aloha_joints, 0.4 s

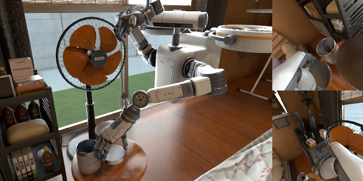R joints 146 16 -81 100 -94 103 -32, 389 32 779, 61 47 -64, 64 -77 4, 8, tips 15 35 124, 21 58 125, 4 58 125, -13 59 122, -27 61 109. L joints 106 52 -116 86 83 -45 30, 563 239 403, -1 1 -100, -98 18 1, 83, tips 15 1 125, 21 -96 125, 4 -98 125, -13 -93 122, -28 -93 108. Torso joints 7. Camera 829 762 885, -53 -75 -39, -82 57 1
[1.852, 0.902, -2.018, 1.507, 1.447, -0.788, 0.518, 0.87, 0.015, 0.001, 0.125, 0.021, -0.096, 0.125, 0.004, -0.098, 0.125, -0.013, -0.093, 0.122, -0.028, -0.093, 0.108, 2.545, 0.274, -1.411, 1.747, -1.638, 1.806, -0.554, 0.08, 0.015, 0.035, 0.124, 0.021, 0.058, 0.125, 0.004, 0.058, 0.125, -0.013, 0.059, 0.122, -0.027, 0.061, 0.109, 0.007]

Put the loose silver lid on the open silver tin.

[1.851, 0.742, -1.907, 1.312, 1.616, -0.876, 0.305, 0.71, 0.015, -0.021, 0.125, 0.020, -0.083, 0.126, 0.004, -0.091, 0.125, -0.013, -0.091, 0.122, -0.028, -0.093, 0.108, 2.545, 0.273, -1.411, 1.747, -1.638, 1.807, -0.554, 0.08, 0.015, 0.035, 0.125, 0.021, 0.058, 0.125, 0.004, 0.058, 0.124, -0.013, 0.059, 0.122, -0.027, 0.061, 0.109, 0.007]
